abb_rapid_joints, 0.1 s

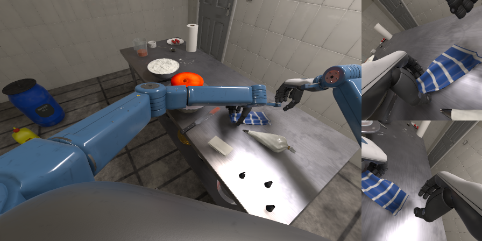R joints 46 44 -29 88 56 -75 1, 850 -395 118, 0 0 -100, 94 33 0, 44, tips 22 34 177, 30 99 178, 6 100 178, -17 100 172, -39 102 155. L joints 72 1 -87 76 36 -85 85, 796 -178 22, -1 2 -100, -99 -15 1, 67, tips 18 -12 176, 29 -100 178, 6 -100 178, -18 -96 173, -39 -126 155. Torso joints 380. Camera 136 15 651, 65 16 -75, 23 -97 0
T_ROB_R: MoveAbsJ [46.4,44.4,-29.1,88.2,55.9,-75.2,1.0], vmax, fine, tool0;
T_ROB_R: g_MoveTo 44.0;
T_ROB_R: Set_thumb [21.7,33.8,176.5];
T_ROB_R: Set_index [29.9,98.8,177.9];
T_ROB_R: Set_middle [5.6,99.5,178.0];
T_ROB_R: Set_ring [-17.4,100.2,172.4];
T_ROB_R: Set_little [-39.5,102.4,155.0];
T_ROB_L: MoveAbsJ [72.4,1.3,-86.9,75.8,35.6,-84.9,84.8], vmax, fine, tool0;
T_ROB_L: g_MoveTo 67.2;
T_ROB_L: Set_thumb [17.8,-11.7,176.3];
T_ROB_L: Set_index [29.4,-100.0,177.9];
T_ROB_L: Set_middle [6.0,-100.4,177.7];
T_ROB_L: Set_ring [-17.8,-95.8,172.9];
T_ROB_L: Set_little [-38.8,-125.5,155.1];
Set_torso [379.9];

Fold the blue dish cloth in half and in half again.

T_ROB_R: g_MoveTo 43.6;
T_ROB_R: Set_index [29.5,98.6,178.3];
T_ROB_R: Set_little [-39.4,102.5,155.0];
T_ROB_L: MoveAbsJ [72.2,1.3,-86.9,75.6,35.9,-84.8,84.6], vmax, fine, tool0;
T_ROB_L: g_MoveTo 69.1;
T_ROB_L: Set_thumb [17.5,-9.3,176.1];
T_ROB_L: Set_index [29.5,-99.4,177.8];
T_ROB_L: Set_middle [6.0,-100.5,177.7];
T_ROB_L: Set_ring [-17.9,-96.2,173.0];
T_ROB_L: Set_little [-38.7,-125.6,155.0];
